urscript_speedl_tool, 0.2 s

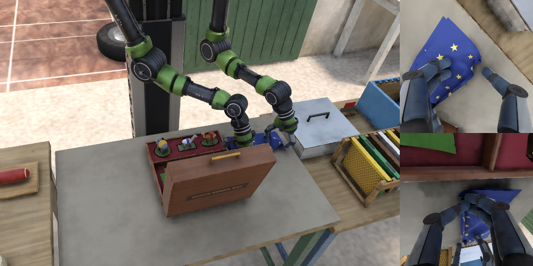R 247 969 864, 12 97 23, -42 -16 89, 0, tips 0 -3 141, 12 6 144, -12 6 145. L 400 961 925, -3 100 4, 81 5 -58, 55, tips 0 37 146, 12 -36 146, -12 -36 146. Base. Camera 985, 6 71 70, 100 -9 0

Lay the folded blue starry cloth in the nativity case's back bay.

speedl(in_tool([0.000, 0.000, 0.000, 0.00, 0.00, 0.00]), a=5) # right
rq_move(255) # right
set_thumb([0.000, 0.000, 0.000]) # right
set_index([0.000, 0.000, 0.000]) # right
set_middle([0.000, 0.000, 0.000]) # right
speedl(in_tool([0.000, 0.003, 0.016, 0.00, 0.00, 0.00]), a=5) # left
rq_move(142) # left
set_thumb([0.000, 0.000, 0.000]) # left
set_index([0.000, 0.000, 0.000]) # left
set_middle([0.000, 0.000, 0.000]) # left
set_base([0.000, 0.000, 0.00])
